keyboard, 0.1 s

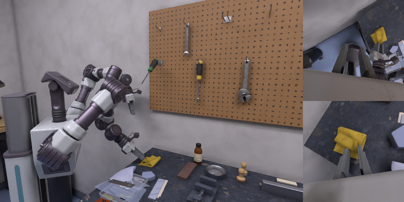R -47 486 946, 71 70 8, 12 -1 -99, 22. L -121 277 1130, 20 98 7, 31 0 -95, 30. Camera 521, 0 17 99, 100 1 0

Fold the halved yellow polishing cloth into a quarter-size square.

R> a4 r8 w1 e2 j1
